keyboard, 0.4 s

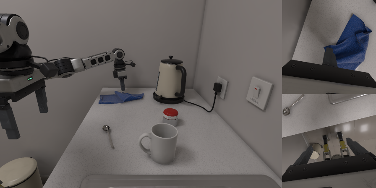R -274 214 352, 0 100 0, 2 0 -100, 110. L -103 331 924, 11 99 4, 28 0 -96, 0. Camera 1275, 1 37 93, 100 -2 0

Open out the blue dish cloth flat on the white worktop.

L> d1 r8 s1 l1 z3
